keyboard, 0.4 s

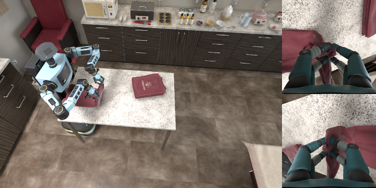R -420 1354 881, 35 94 -5, -92 35 15, 0, tips 18 -10 129, 19 6 128, -19 8 128, -19 -9 129. L -390 1355 1054, 34 94 -6, 93 -34 -15, 0, tips 19 11 129, 19 -5 127, -19 -7 128, -19 9 128. Base. Camera 1540, 1 83 56, 100 -1 0

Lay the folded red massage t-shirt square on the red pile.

R> a28 r33 w4 k1 l4 x1 L> a29 r34 w6 k1 l5 x1
